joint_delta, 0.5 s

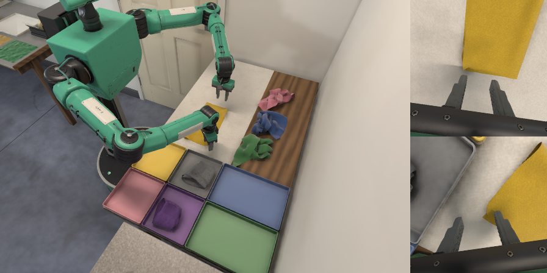R joints 82 20 -101 86 -97 76 21, 609 -42 38, 0 0 -100, -72 69 0, 51. L joints 88 48 -100 106 85 -79 -32, 564 240 97, 0 0 -100, -100 0 0, 38. Torso joints 616. Base. Camera 894 -695 1013, -26 56 -79, 91 42 0

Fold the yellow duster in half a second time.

R503497496506503500370495 B500500500
